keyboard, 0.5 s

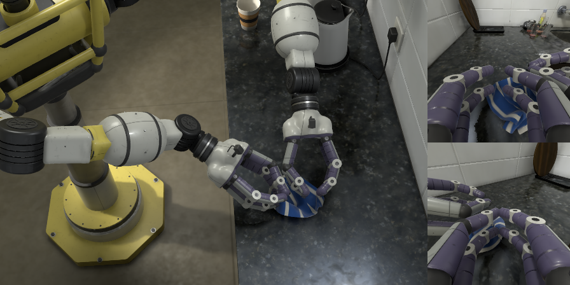R 89 1475 846, 81 41 -43, -47 0 -88, 0, tips 30 -7 235, 29 12 236, -29 12 236, -29 -12 236. L 197 1479 866, 4 43 -90, -100 0 -4, 27, tips 29 27 235, 29 -25 235, -29 -24 234, -29 24 235. Camera 2420, -6 81 58, 100 7 0

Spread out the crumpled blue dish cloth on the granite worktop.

L> d5 f1 w10 k2 e2 z19 index 0 1 0
